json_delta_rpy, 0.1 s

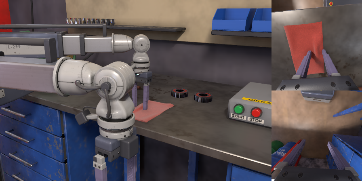R 730 36 915, 0 0 -100, 0 100 0, 80. L 470 489 915, -3 0 -100, -100 0 3, 39. Camera 1035 -325 1279, -56 78 -29, 81 58 -1

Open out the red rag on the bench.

{"left": {"position": {"x": 0.8, "y": 0.0, "z": 0.0}, "grip": 0.46}}
